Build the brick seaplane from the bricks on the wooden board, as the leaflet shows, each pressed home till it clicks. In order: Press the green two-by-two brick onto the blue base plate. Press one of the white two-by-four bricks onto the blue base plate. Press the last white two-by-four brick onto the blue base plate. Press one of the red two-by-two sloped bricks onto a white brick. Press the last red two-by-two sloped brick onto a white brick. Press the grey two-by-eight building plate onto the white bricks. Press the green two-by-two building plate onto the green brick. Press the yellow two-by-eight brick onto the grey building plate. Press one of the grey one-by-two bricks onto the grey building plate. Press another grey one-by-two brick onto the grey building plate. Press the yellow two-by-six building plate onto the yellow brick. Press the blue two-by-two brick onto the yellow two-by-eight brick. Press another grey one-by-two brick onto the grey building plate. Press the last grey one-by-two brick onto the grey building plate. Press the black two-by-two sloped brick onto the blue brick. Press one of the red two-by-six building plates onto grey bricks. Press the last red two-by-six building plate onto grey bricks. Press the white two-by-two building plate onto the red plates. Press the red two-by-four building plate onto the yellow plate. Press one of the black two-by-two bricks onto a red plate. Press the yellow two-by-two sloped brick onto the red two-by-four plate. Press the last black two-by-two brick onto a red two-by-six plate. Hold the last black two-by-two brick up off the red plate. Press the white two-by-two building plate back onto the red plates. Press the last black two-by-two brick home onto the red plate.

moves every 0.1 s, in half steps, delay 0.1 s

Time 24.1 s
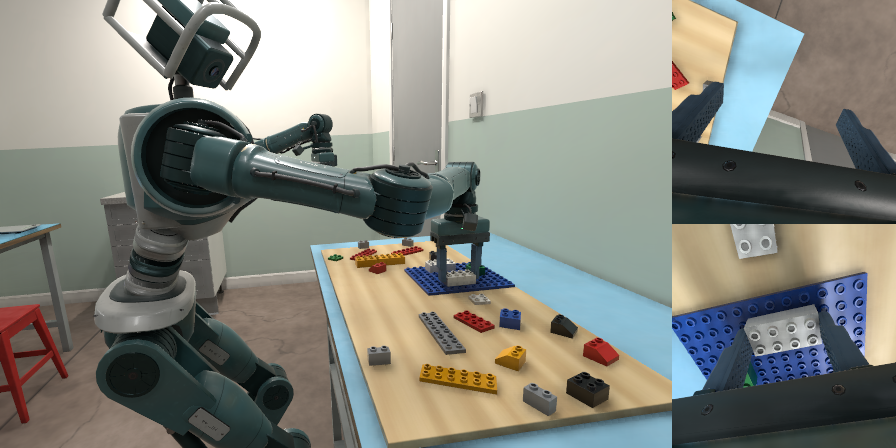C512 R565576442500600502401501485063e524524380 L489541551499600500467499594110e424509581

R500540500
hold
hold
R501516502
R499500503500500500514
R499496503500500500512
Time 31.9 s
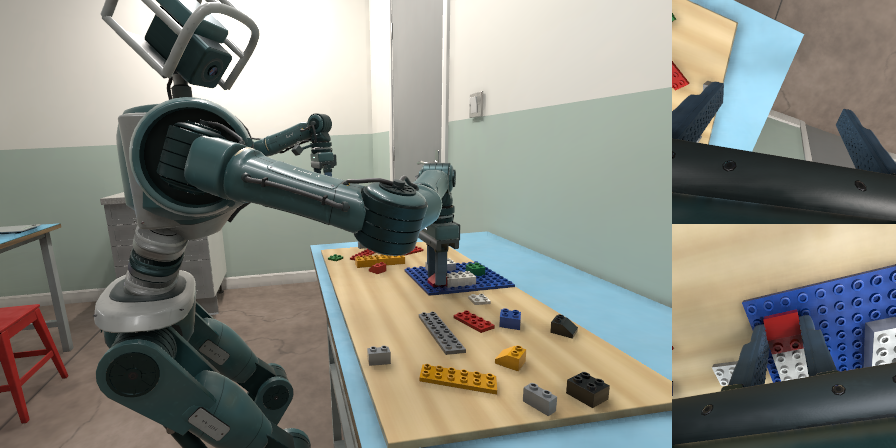C512 R552576442503600500485500599031e521529374 L489541551499600500467499594110e424509581

R499518498
R499506496
R499504496498498501500
hold
R499504496
hold
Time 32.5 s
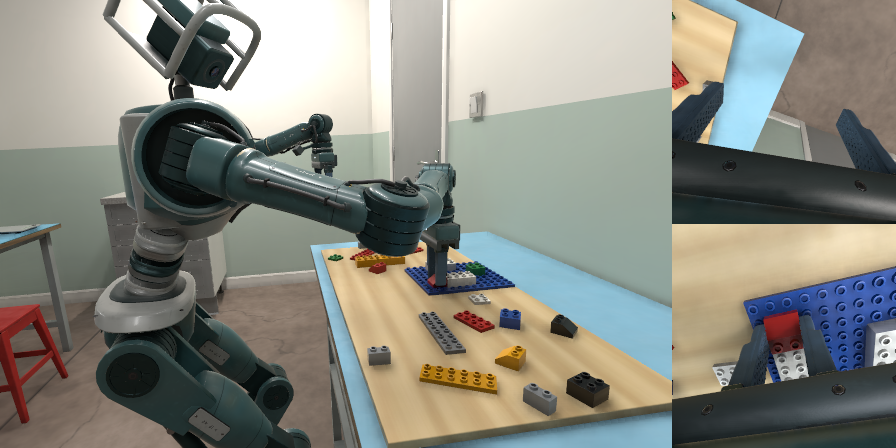C512 R552576442503600500485501599031e521529373 L489541551499600500467499594110e424509581

hold
R497504499
R500504500
hold
R500506500
R499508498
R499516498
R499526498
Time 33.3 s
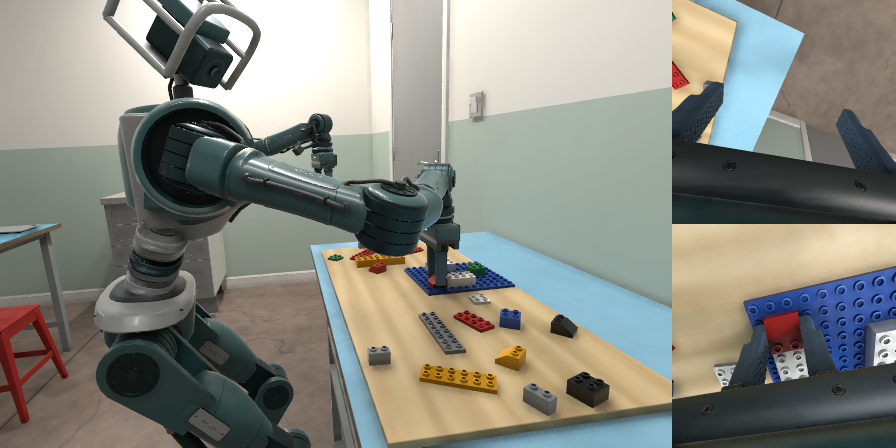C512 R552576442503600500485501599031e521529373 L489541551499600500467499594110e424509581

R499524498
hold
hold
R501510497 L513504481500486500460
R501500497498500501515 L521508457500470500460
R501498497498500501512 L529518435500456500460
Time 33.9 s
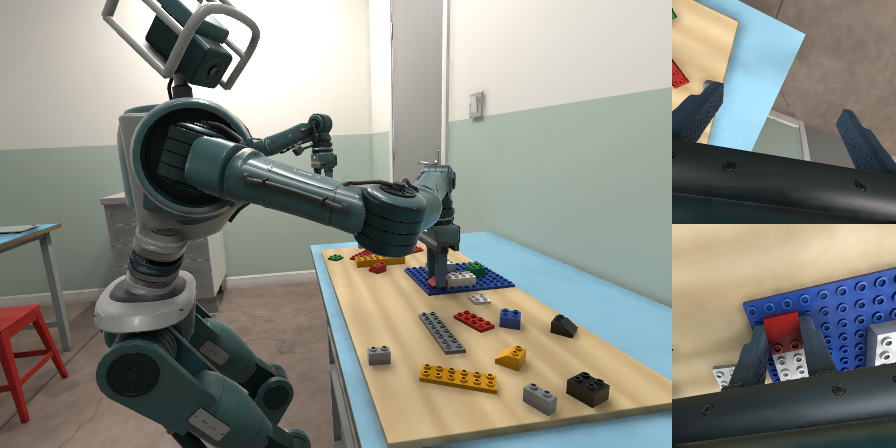C512 R552577442503600500485500599031e521529373 L490542550499600500463499593110e425509581

L531526422500444500460
L536530414500438500460
L541532410500434500460
L543534407498432501500
R500498500 L544532405499432498500e581514458
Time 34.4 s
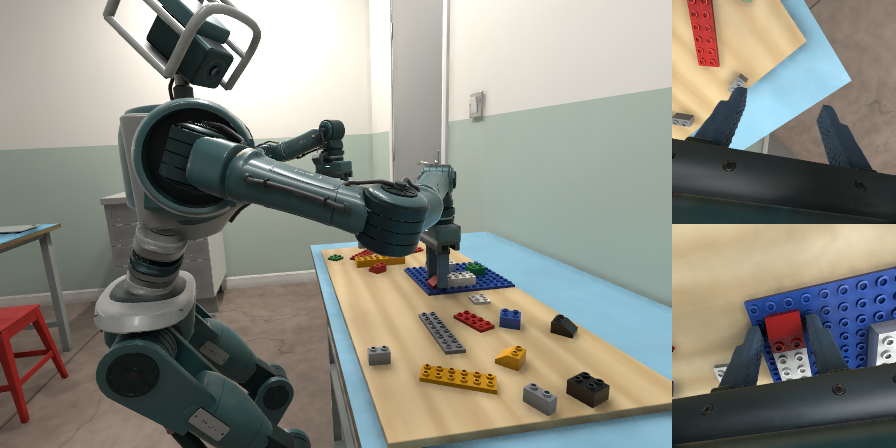C512 R552576441503600499485501599043e521529373 L500549528498600500422499562065e443513575

R500484500 L542534406499432498500e577514453
R499468496500496500500 L541536408500434500500e573518448
R495466472500474500500 L540538406500434500500
R490474446500452500500 L543540403499432498500
R486484435501440502500 L541542402499432498500
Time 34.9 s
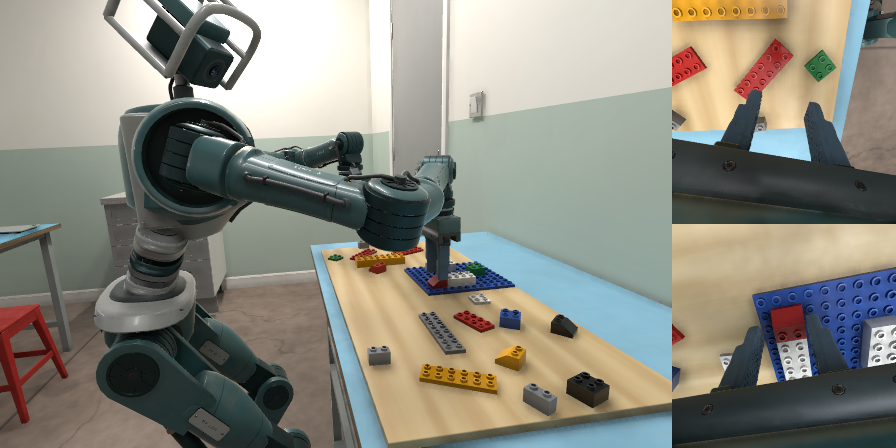C512 R552571439503600499476501597043e521526371 L512558503498600500400498503043e465518561

R484490434501436502500 L539542404499434498500
R485494431500436500500 L536542414499438498500
R487496430500434500500 L532538426500446500500
R485498431500434500500 L525534443500458500500
R483502430500434500500 L520528459499470498500
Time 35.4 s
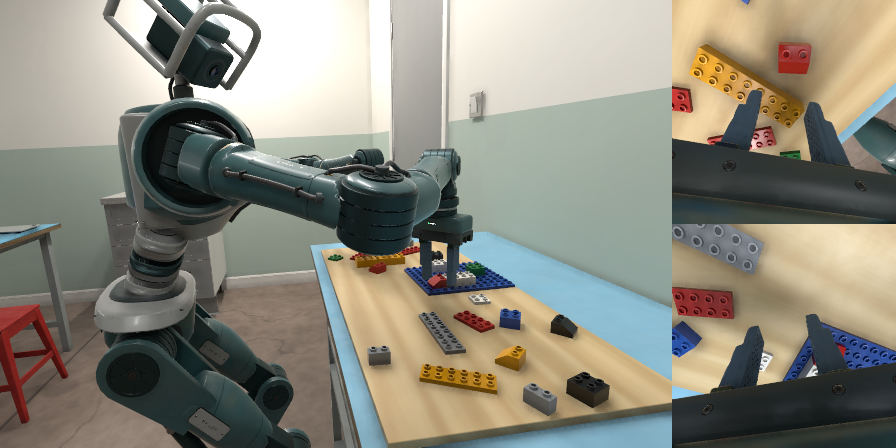C512 R548568420503600502426501567043e513522353 L523570478499600499416499446043e480524540

R481504431498434501500 L512516479499484498500
R483506430498436501500
R486510435500440500500
R489512442501448502500
R491516455499458503500
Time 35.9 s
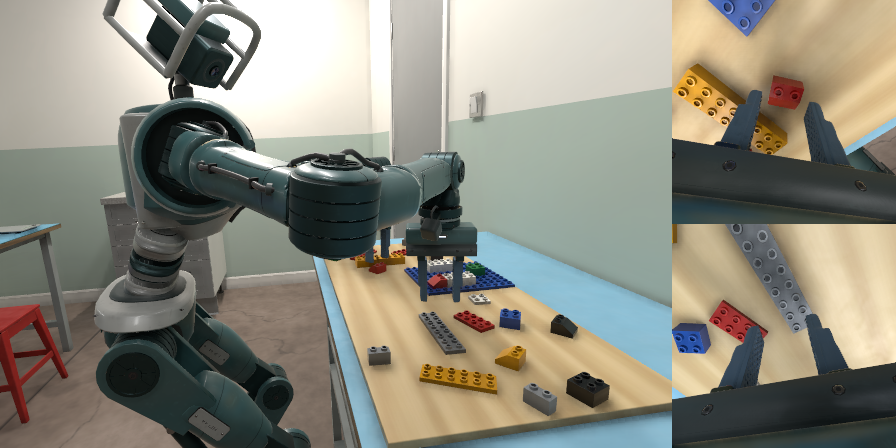C512 R543569400502600503401502512043e501518338 L526574473500600499424499435043e482526535

R494516468498472501500
R497510484500486500500
hold
hold
hold
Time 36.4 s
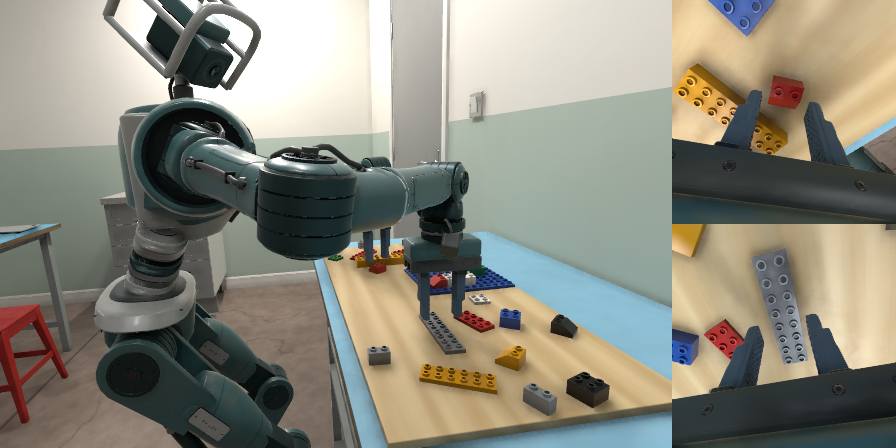C512 R542572392500600503401501489043e497517334 L526574473500600499424499435043e482526535

L500516500
L501530497
L502528499
L501518502500500500460
L501510502499500498460
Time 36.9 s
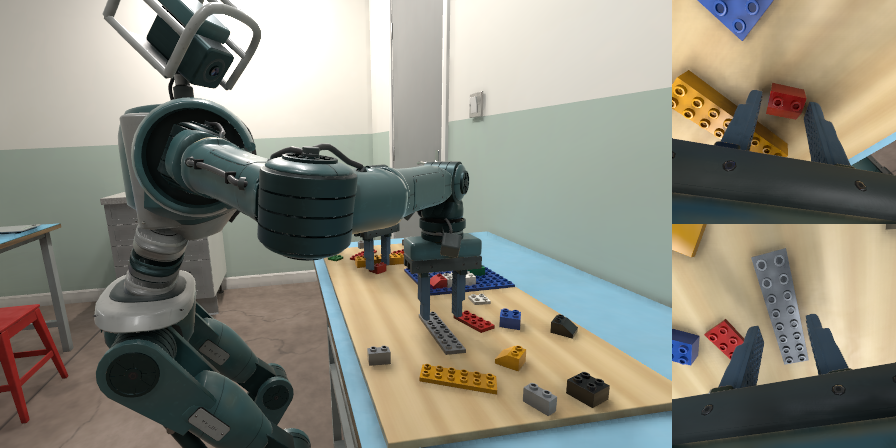C512 R542572392500600503401501489043e497517334 L526579473500600499424499435043e482529534

L500504500499500498460
hold
L500498500
L504484499500494500500
L512470498500486500500
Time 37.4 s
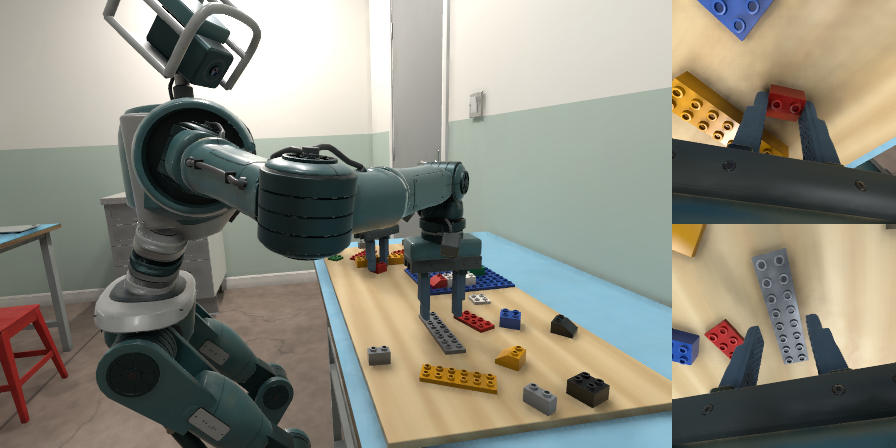C512 R542572392500600503401501489043e497517334 L526579473500600499424500434031e481529535

L523470492498470501500
L535478486500456500500
L542484481500446500500
L546488480500442500500
L549490481500442500500
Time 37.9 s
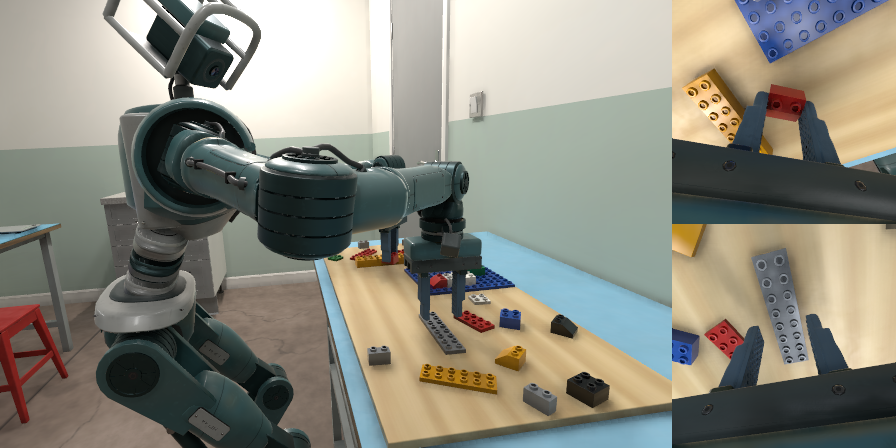C512 R542572392500600503401501489043e497517334 L534573470500600499454499411031e485526529

L549490481500444500500
L549492483501444497500
L547498484501444497500
L537506485499454498500
L524514490499468498500
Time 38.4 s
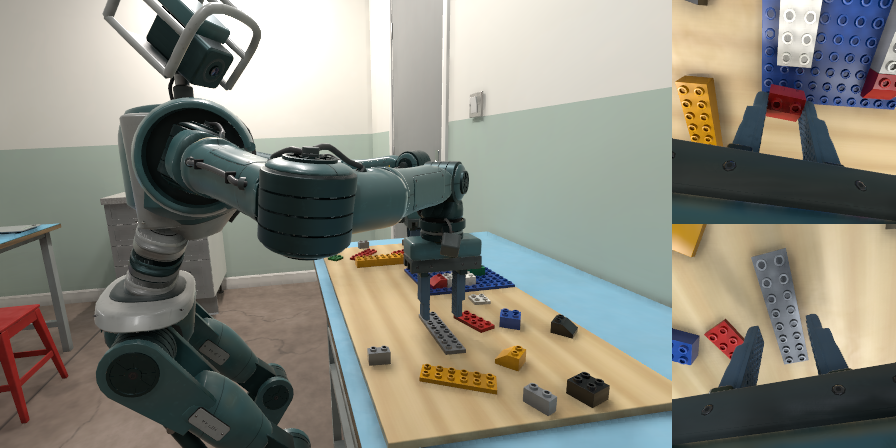C512 R542572392500600503401501489043e497517334 L547571466501600499506499400031e489523515

L511520496500484500500
L504520501500496500500
L500514500
hold
hold
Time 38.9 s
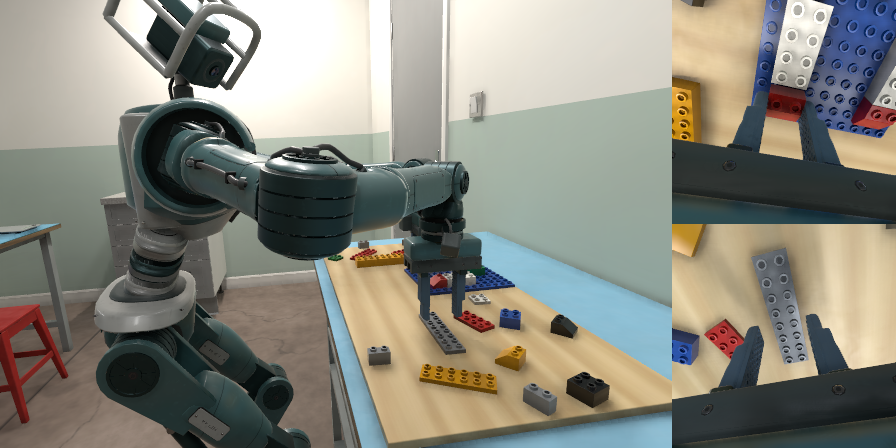C512 R542572392500600503401501489043e497517334 L549575465501600499517499401031e489524511

hold
R499520498
R497538497500498500500
R497536499 L504508501
R498526501500500500460 L507514502
R498514501500500500460 L509510501
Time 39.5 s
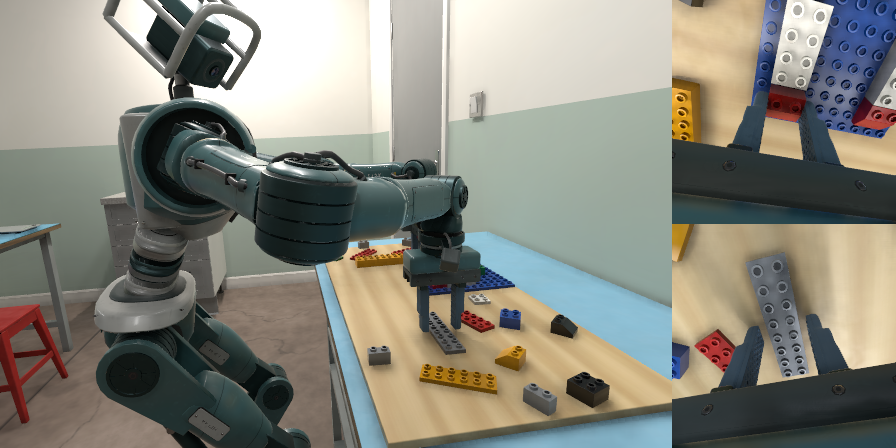C512 R542578392500600503401501488043e496518334 L550576465501600499517499401031e489524510

R500504500500500500460 L507502502
R500500500 L502502499
L497502497
L496500499
L496500506
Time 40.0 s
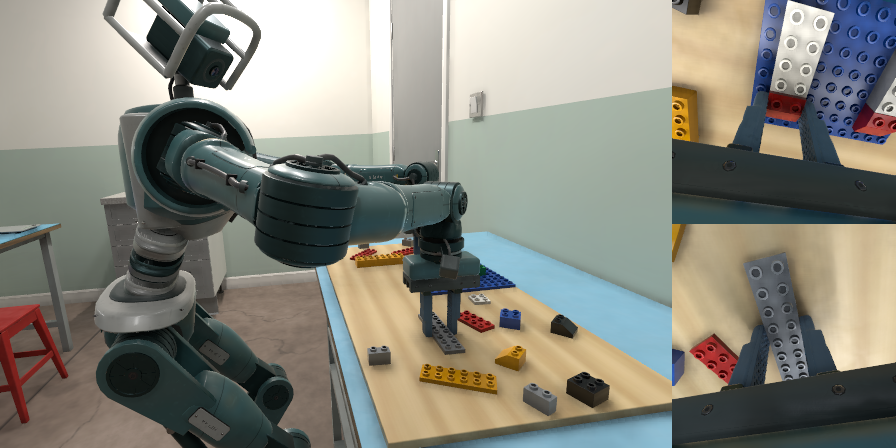C512 R542580392500600503401501489031e496519334 L551577465501600499517499401031e489524509

L499502504
R500496500 L500504500
R500480500 L501516497
R501464502 L501526497
R501474502 L501522497
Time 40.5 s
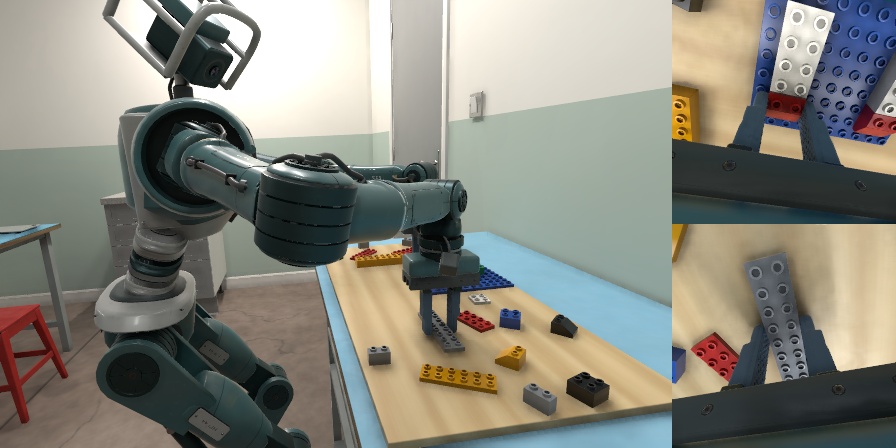C512 R542578392500600503401501489031e496518334 L550578466501600499517499401031e489524510

L501522497
hold
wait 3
R504502501
hold
hold
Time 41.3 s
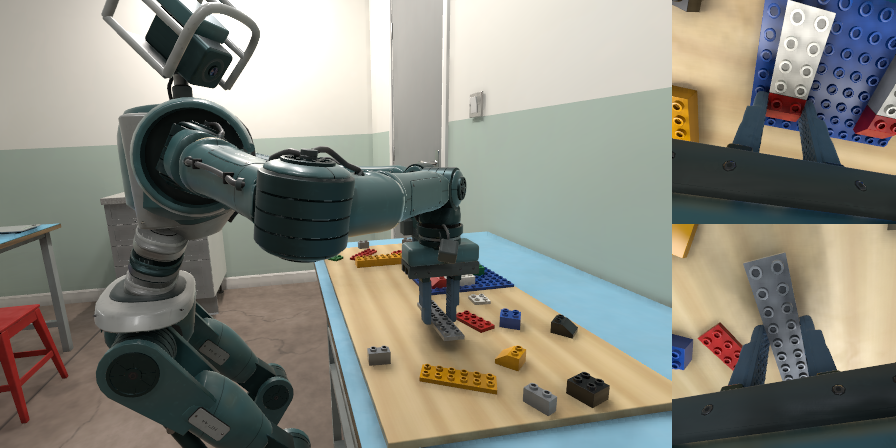C512 R541575392500600503401501489031e496518334 L550578466501600499517499401031e489524509

hold
L501510497
L501500497500500500514
L501498497500500500512
hold
R500500500
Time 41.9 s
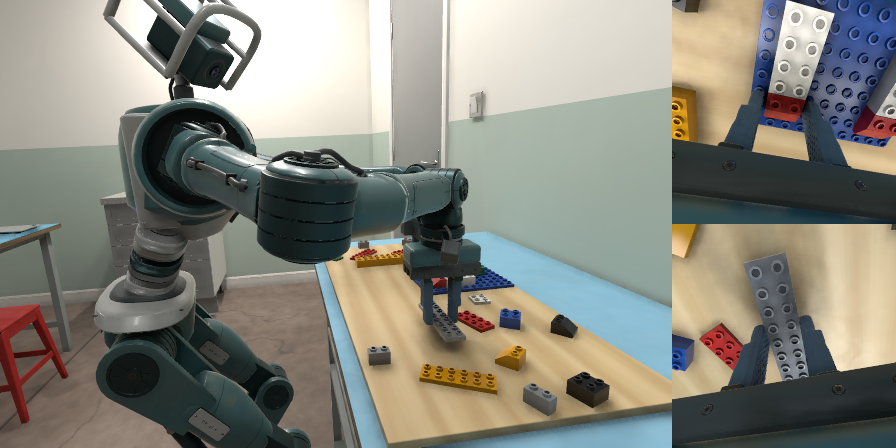C512 R542575392500600503401501489031e496518334 L550578466501600500517499401044e489524509

R501500504 L502496499
R508490518 L500480500
R518478540 L492464509
R528480569500498500500 L469464540
R535486592 L442470572e476518605
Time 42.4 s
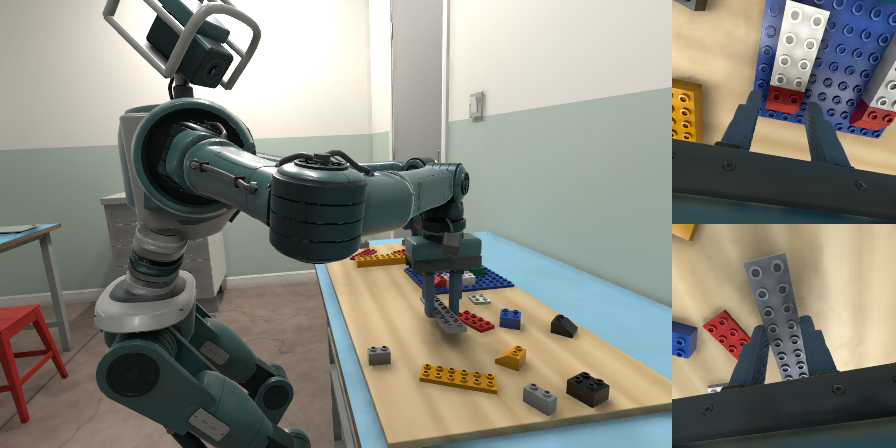C512 R544572397500600503401501489031e500519337 L550573466501600500517499401043e490523511

R538488605499498498500 L425480597
R533490609499498498500e562510589 L418488606
R533494609 L414490607
R535498611500498500500 L414492607e428490617
R534498613 L413492605e418480612
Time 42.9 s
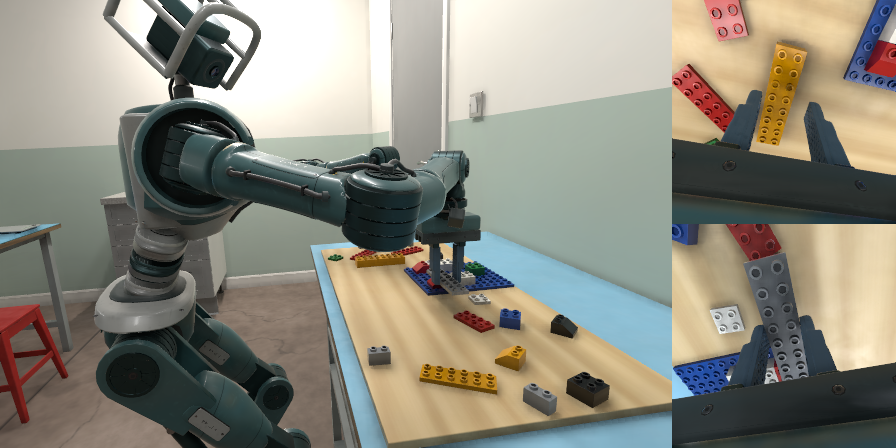C512 R553569425500600502401500487031e517523361 L530568491502600499517499401043e478527543

R531496610501498497500 L413492599
R526500590501498497500 L414494595
R524508570 L414494597
R517512545 L414490601
R510514522 L414490601
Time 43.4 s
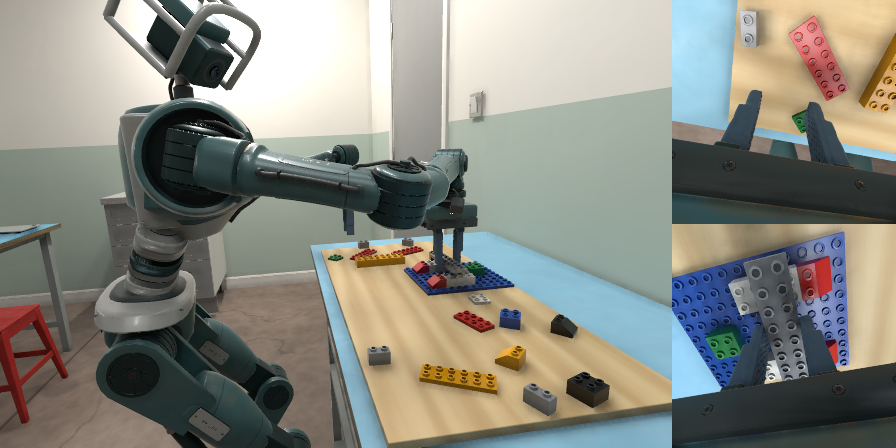C512 R561570452500600502401500485031e525523388 L507565519502600499517499401043e452523569

R504510507 L416494600
L416500600
L421502597
L423500598
L430500591
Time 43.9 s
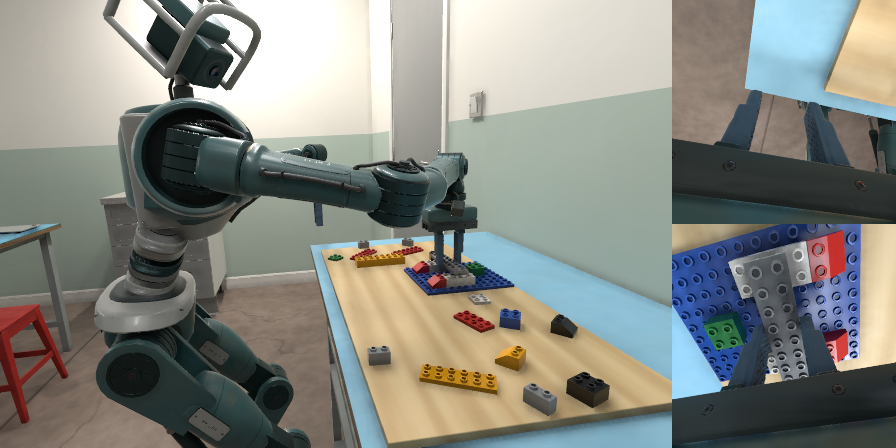C512 R563571455500600503401501485031e525523391 L483564546502600499517499401043e416516581

L437500581
L451502561
L467504541
L484504522
L496502508
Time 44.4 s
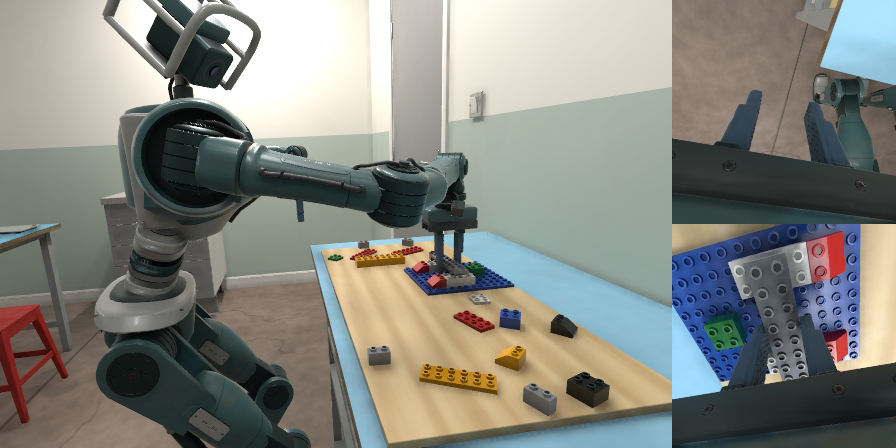C512 R563571454500600503401501485031e525523391 L468564565501600499517499401043e393506579

hold
hold
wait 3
R498498501
hold
hold
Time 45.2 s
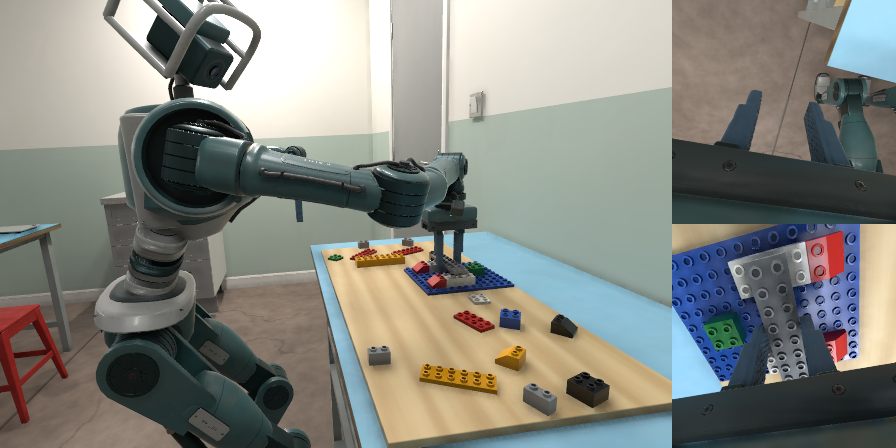C512 R562571455500600503401501485031e525523391 L468565566501600499517499401043e393506578

hold
R500506500
R501512497500498500500
R501512496
R500504494
R499504496
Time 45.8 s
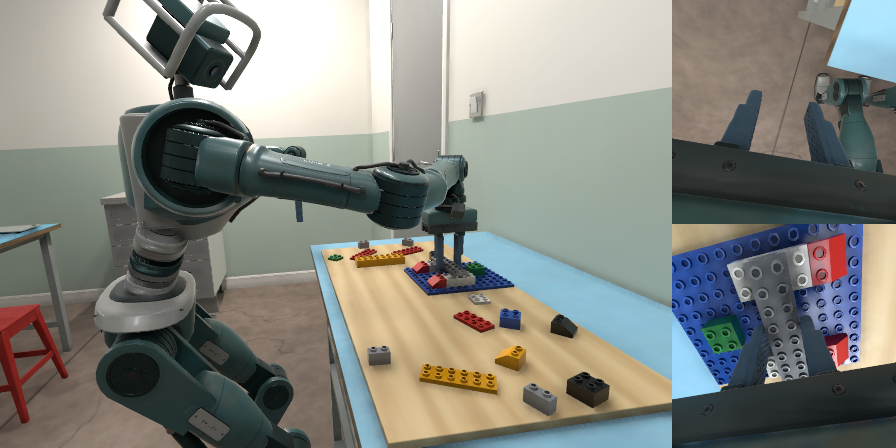C512 R562573454501600503401501484031e525524390 L468565566501600499517499401043e393506579

R498502501
R501502502
R505504503
R503504501
R499506498 L500500500
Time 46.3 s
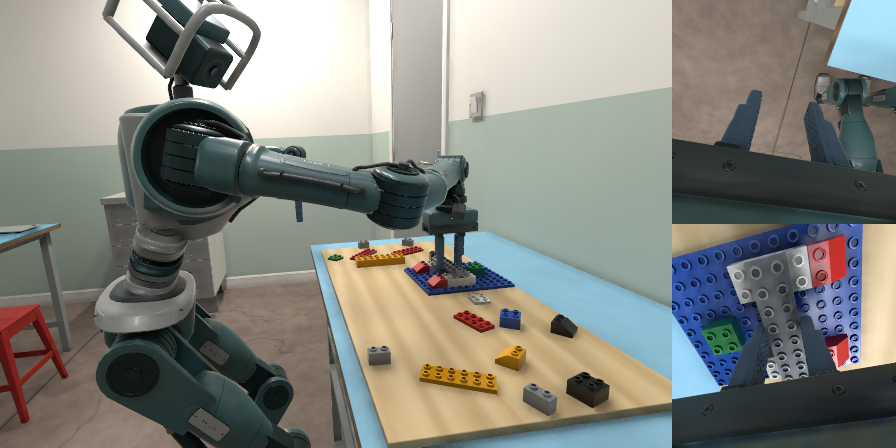C512 R563573454500600503401501484031e525524390 L468565566501600499517499401043e393506578

R497522497
R497538497
R499542496
hold
hold
R497518497
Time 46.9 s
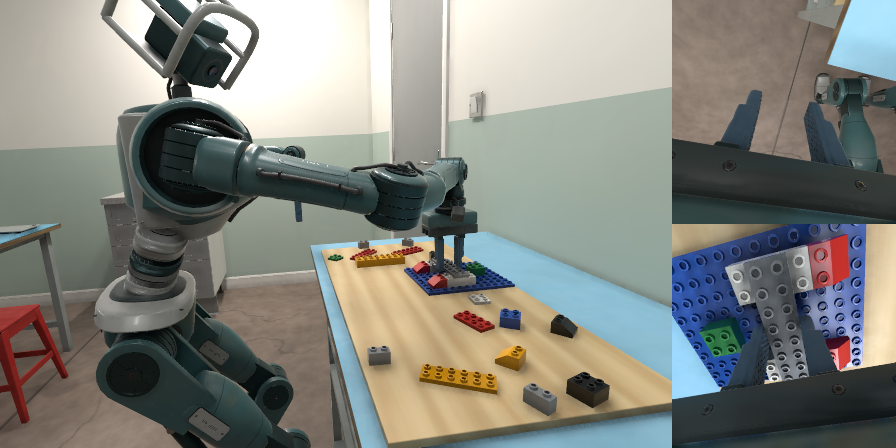C512 R563574454502600504401502484031e525525390 L467565566501600499517499401043e393506578

R497504497497500503515
R497500497497500503511
hold
hold
R498494501
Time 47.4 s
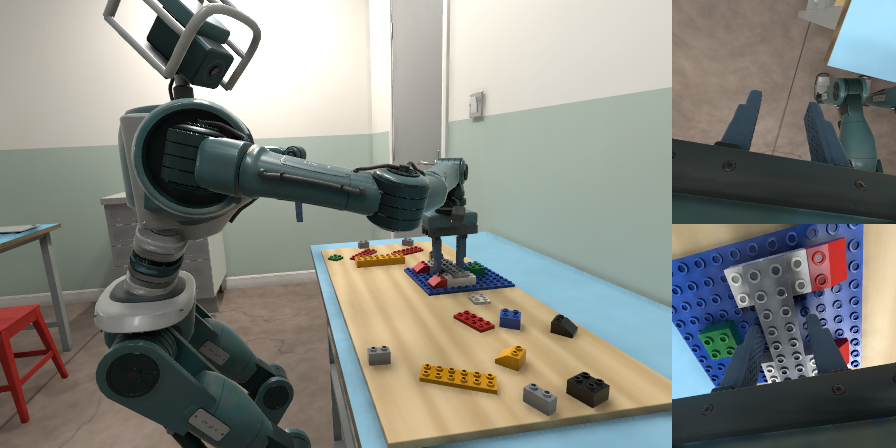C512 R562574453500600502401501484042e525524390 L468565566501600499517499401043e393506578

R493482504
R483468512500496500500
R458468531500486500500
R431476553500478500500
R416488564500472500500
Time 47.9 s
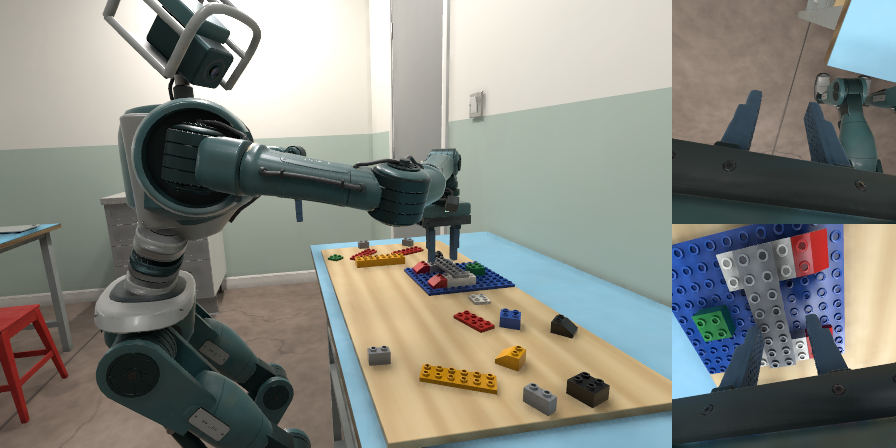C512 R558568457500600502402501479042e525522391 L468565566501600499517499401043e393506578

R409498569500470500500
R405504568500470500500
R406504566500472500500
R407506567501472502500
R409506569501470502500
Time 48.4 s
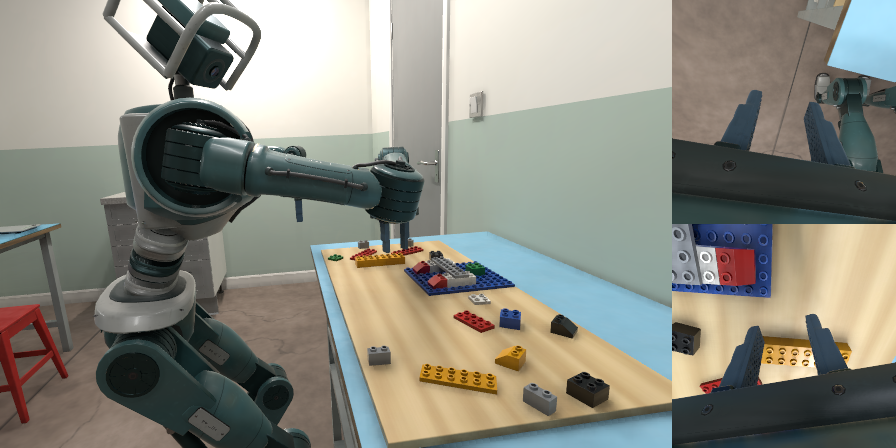C512 R533567475500600502411502454042e525524402 L468565566501600499517499401043e393506578

R407506569500470500500
R405508570500470500500
R412512564501474502500
R425514553501478502500
R442516541500482500500
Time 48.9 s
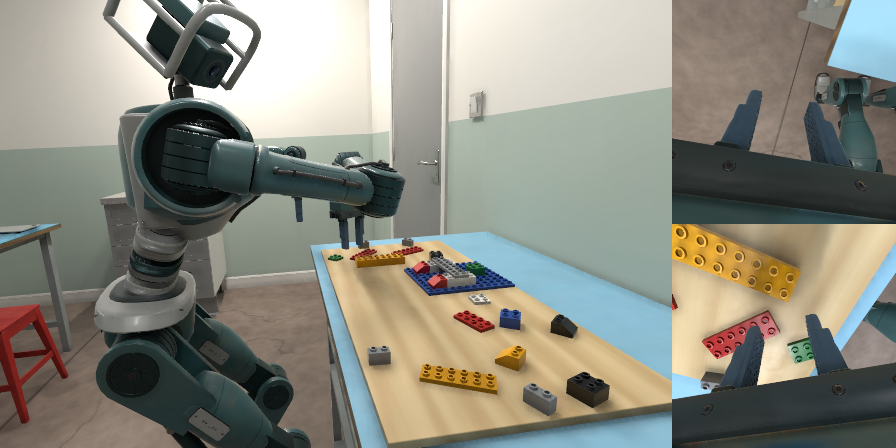C512 R508569494499600502428501431042e520525421 L468565566501600499517499401043e393506578

R458514531500486500500
R480508515
hold
R500500500
hold
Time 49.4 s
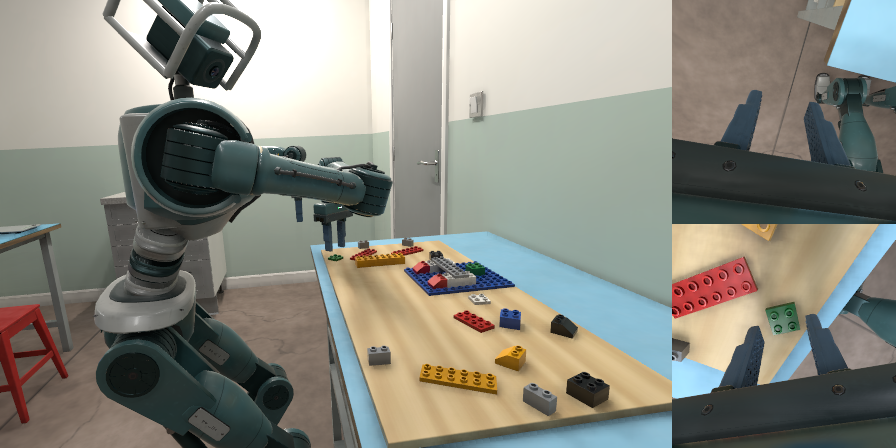C512 R498572501499600502435500424042e516526429 L468565566501600499517499401043e393506578

R501504502
R501522502
R499538504e492524501
R499536504
R501524502500498500460
R500510500500498500460
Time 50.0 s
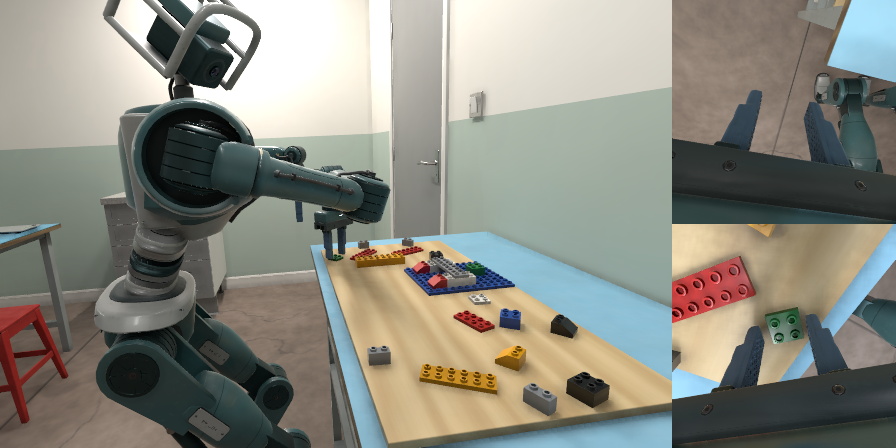C512 R498579501498600502435500424042e515530430 L468565566501600499517499401043e393506578

R500502500502500499461
hold
R502496499
R509476495500502500500
R521456487500506500500
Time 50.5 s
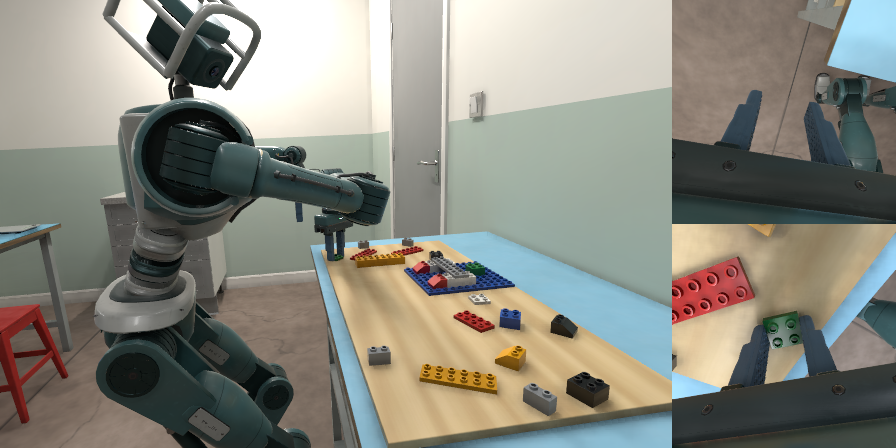C512 R498580501499600502435501424031e515530429 L468565566501600499517499401043e393506578

R550456468498514501500
R581462452498520501500
R595472443500524500500
R602478440500526500500
R605486441500526500500
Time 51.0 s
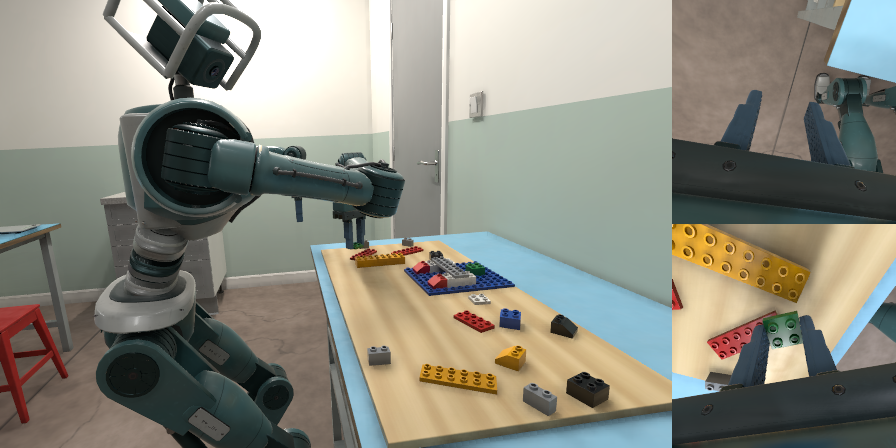C512 R514569492499600503425501434031e521525418 L468565566501600499517499401043e393506578

R605490441500528500500
R605494441500528500500
R607496441499526498500
R607500441499526498500
R609500442500528500500
